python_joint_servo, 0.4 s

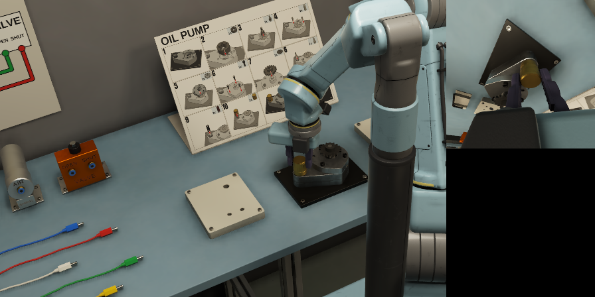R joints 33 22 46 128 -37 45 -115, 431 35 74, 1 0 -100, 70 71 1, 29. Torso joints 437. Camera -518 540 972, 75 -25 -61, -40 -91 -12
arm.servo_j([0.574, 0.379, 0.808, 2.237, -0.652, 0.787, -2.015])
arm.gripper.move(0.029)
torso.move(0.437)

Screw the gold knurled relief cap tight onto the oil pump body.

arm.servo_j([0.408, 0.333, 0.630, 2.243, -0.523, 0.753, -1.364])
arm.gripper.move(0.000)
